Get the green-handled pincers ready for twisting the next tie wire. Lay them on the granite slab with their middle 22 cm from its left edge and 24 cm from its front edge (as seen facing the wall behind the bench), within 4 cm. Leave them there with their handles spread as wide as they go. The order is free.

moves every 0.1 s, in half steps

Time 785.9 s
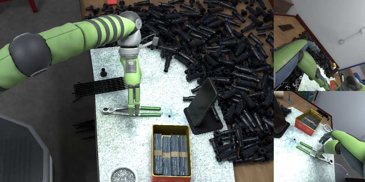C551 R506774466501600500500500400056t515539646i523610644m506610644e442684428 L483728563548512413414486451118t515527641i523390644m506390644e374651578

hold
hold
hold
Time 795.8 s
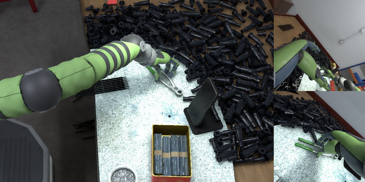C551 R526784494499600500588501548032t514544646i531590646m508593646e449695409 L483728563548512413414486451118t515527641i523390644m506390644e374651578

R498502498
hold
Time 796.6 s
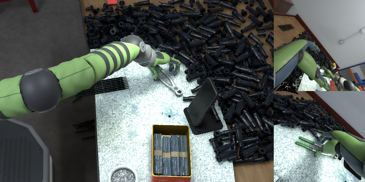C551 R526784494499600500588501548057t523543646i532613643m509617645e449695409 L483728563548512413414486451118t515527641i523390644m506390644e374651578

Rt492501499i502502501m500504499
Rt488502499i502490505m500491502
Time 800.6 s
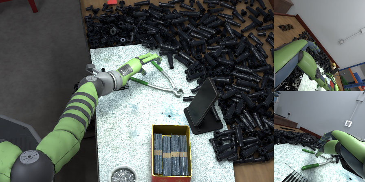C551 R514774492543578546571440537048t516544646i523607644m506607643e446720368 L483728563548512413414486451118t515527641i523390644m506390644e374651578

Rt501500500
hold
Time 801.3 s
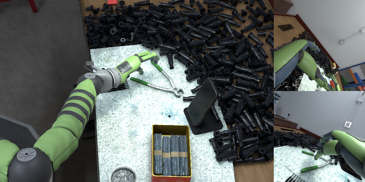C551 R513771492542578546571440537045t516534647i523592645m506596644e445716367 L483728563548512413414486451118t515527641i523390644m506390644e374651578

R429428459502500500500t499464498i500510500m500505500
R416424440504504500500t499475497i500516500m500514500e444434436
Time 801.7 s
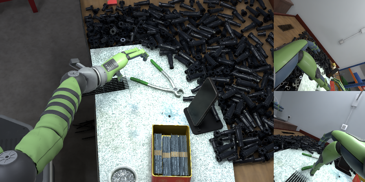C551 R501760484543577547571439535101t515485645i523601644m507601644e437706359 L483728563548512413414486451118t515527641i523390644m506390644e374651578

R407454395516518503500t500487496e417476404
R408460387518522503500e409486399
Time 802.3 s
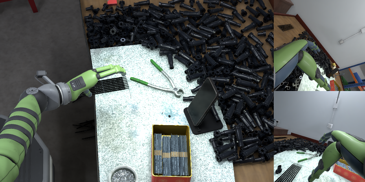C551 R481750460549572550577438514118t515472641i523611644m507610644e416702337 L483728563548512413414486451118t515527641i523390644m506390644e374651578

hold
R487494483
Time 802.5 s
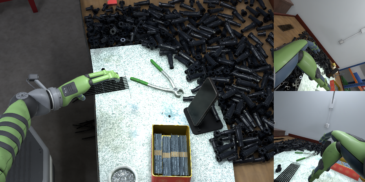C551 R478749455550571550578438510118t515472641i523611644m507610644e411702333 L483728563548512413414486451118t515527641i523390644m506390644e374651578

hold
L498498500
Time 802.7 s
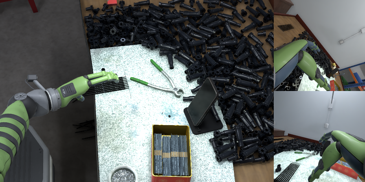C551 R478749454550571550578438509118t515472641i523611644m507610644e410702333 L483728563548512413414486451118t515527641i523390644m506390644e374651578

hold
hold
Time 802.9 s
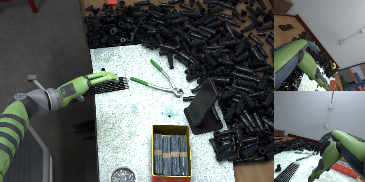C551 R478749454550571550578438509118t515472641i523611644m507610644e410702333 L483728563548512413414486451118t515527641i523390644m506390644e374651578

hold
hold
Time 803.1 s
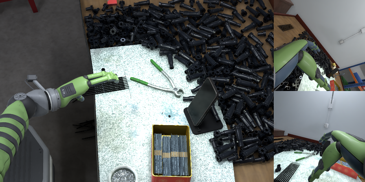C551 R478749454550571550578438509118t515472641i523611644m507610644e410702332 L483728562548512413414486451118t515527641i523390644m506390644e374651578

L498498500
hold
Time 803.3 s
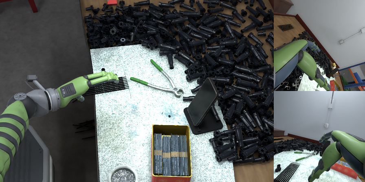C551 R478749454550571550578438509118t515472641i523611644m507610644e410702333 L483728562548512413414486451118t515527641i523390644m506390644e374651578

hold
hold
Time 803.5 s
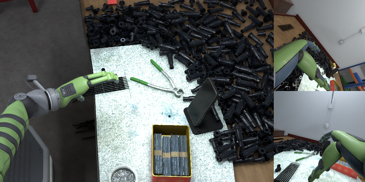C551 R478749454550571550578438509118t515472641i523611644m507610644e410702333 L483728563548512413414486451118t515527641i523390644m506390644e374651578

done
